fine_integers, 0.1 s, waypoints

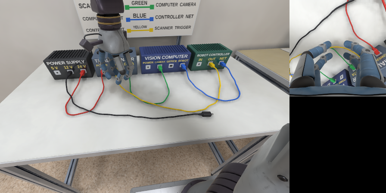R 694 232 941, -2 3 -100, 71 70 1, 31, tips 19 -24 146, 18 24 147, -18 23 147, -18 -23 147. Base. Head -7 43. Camera 332 180 1173, 73 -9 -68, -12 -99 0
69448,23203,94142,-11971,-28737,-368,3106,1871,-2352,14628,1842,2354,14661,-1842,2335,14683,-1842,-2293,14694,0,0,0,-1224,7517

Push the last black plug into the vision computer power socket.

65267,15038,94669,-17071,-26186,-136,3118,1876,-2335,14624,1842,2407,14642,-1842,2414,14674,-1842,-2331,14690,-9,29,-2,-1350,7484
